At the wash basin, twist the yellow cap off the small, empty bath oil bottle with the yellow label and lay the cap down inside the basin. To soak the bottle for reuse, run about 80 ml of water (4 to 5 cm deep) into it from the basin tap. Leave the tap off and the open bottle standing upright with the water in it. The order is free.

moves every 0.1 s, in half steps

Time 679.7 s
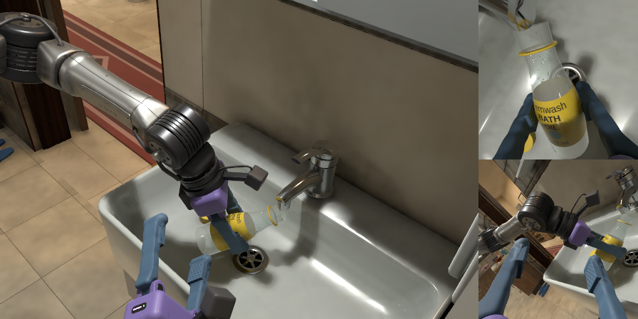C540 R481608341500500600557582499074e435616220 L501644375542591499499499400046e412585420

hold
hold
hold
hold
hold
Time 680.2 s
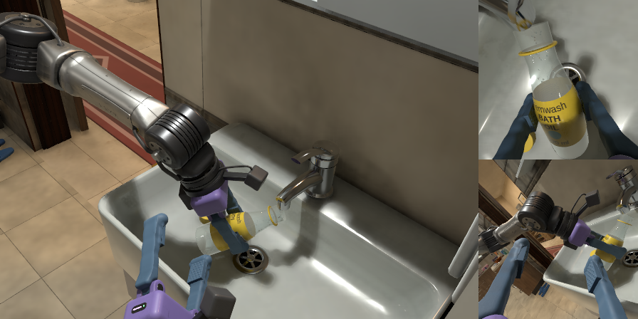C540 R481608341500500600557582499074e435616220 L501644375542591499499499400046e412585420

hold
hold
hold
hold
hold
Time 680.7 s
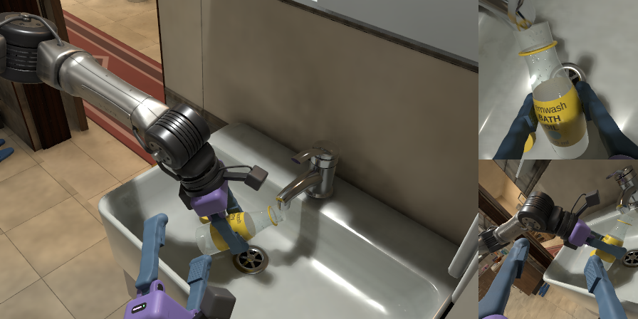C540 R481608341500500600557582499074e435616220 L501644375542591499499499400046e412585420

hold
hold
hold
hold
hold
